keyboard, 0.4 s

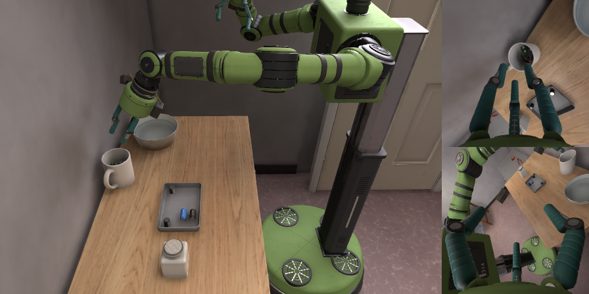R 46 339 1034, -11 45 -89, -98 11 18, 102. L -269 537 718, -51 86 -4, 43 30 85, 36. Camera 715, 0 63 77, 100 0 0

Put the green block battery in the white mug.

L> d12 r15 w1 j1
